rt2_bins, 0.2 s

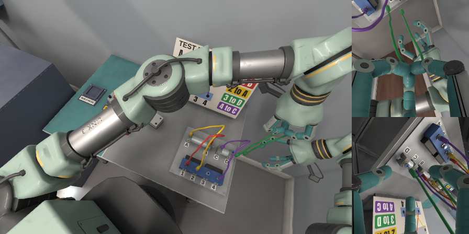R 604 -215 185, -28 43 -86, -47 72 52, 64, tips 0 -40 146, 35 20 147, -35 20 146. L 576 -150 380, 11 -32 -94, 95 32 0, 1, tips 0 8 134, 8 -4 129, -6 -6 134. Base. Camera 223 -6 765, 41 25 -88, 65 -76 9

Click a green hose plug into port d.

0 127 138 123 127 128 128 159 128 130 128 126 126 128 131 126 128 128 128 128 128 128 128 255 128 128 128 128 128 128 128 128 128 128 128 128
